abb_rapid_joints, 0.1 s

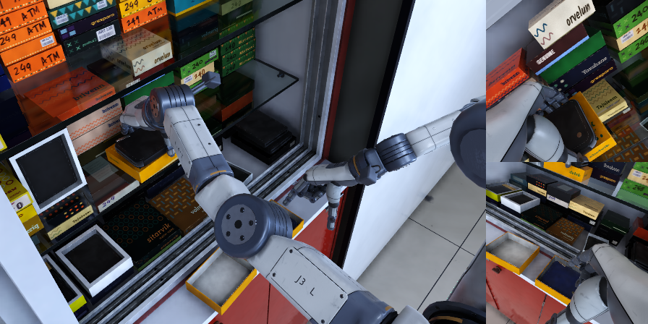R joints 67 69 -94 127 33 -36 79, 407 -111 131, 2 39 -92, 98 17 10, 63, tips 15 -6 125, 15 100 126, 6 43 74, -10 40 66, -21 39 60. L joints 85 -3 -50 24 40 -55 23, 707 37 265, 16 -11 -98, -99 5 -16, 83, tips 15 3 124, 21 -95 126, 4 -94 125, -12 -93 122, -28 -92 108. Torso joints 595. Camera 98 424 864, 49 -53 -69, -74 -68 -1
T_ROB_R: MoveAbsJ [66.9,68.6,-93.6,126.5,33.5,-36.1,78.9], vmax, fine, tool0;
T_ROB_R: g_MoveTo 62.9;
T_ROB_R: Set_thumb [15.0,-6.4,124.7];
T_ROB_R: Set_index [15.1,99.7,125.5];
T_ROB_R: Set_middle [6.2,43.3,74.3];
T_ROB_R: Set_ring [-9.6,40.1,66.2];
T_ROB_R: Set_little [-21.4,38.7,59.6];
T_ROB_L: MoveAbsJ [84.7,-2.6,-50.0,24.2,39.9,-54.8,22.5], vmax, fine, tool0;
T_ROB_L: g_MoveTo 82.7;
T_ROB_L: Set_thumb [15.1,3.0,124.3];
T_ROB_L: Set_index [21.2,-95.4,126.0];
T_ROB_L: Set_middle [3.8,-94.1,125.3];
T_ROB_L: Set_ring [-12.2,-92.9,121.8];
T_ROB_L: Set_little [-27.8,-91.6,108.3];
Set_torso [594.5];

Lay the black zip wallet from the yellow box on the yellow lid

T_ROB_R: MoveAbsJ [66.9,68.5,-93.6,126.5,33.6,-36.1,78.8], vmax, fine, tool0;
T_ROB_R: g_MoveTo 62.7;
T_ROB_R: Set_thumb [15.0,-6.5,124.0];
T_ROB_R: Set_middle [6.2,43.4,73.6];
T_ROB_R: Set_ring [-9.7,40.8,66.0];
T_ROB_R: Set_little [-21.0,38.8,58.8];
T_ROB_L: MoveAbsJ [84.3,-2.6,-50.2,24.3,39.8,-54.4,22.7], vmax, fine, tool0;
T_ROB_L: g_MoveTo 67.5;
T_ROB_L: Set_thumb [14.6,-2.0,124.8];
T_ROB_L: Set_index [21.3,-93.4,126.3];
T_ROB_L: Set_middle [3.9,-92.6,125.3];
T_ROB_L: Set_ring [-12.1,-91.1,121.9];
T_ROB_L: Set_little [-28.8,-93.9,107.3];
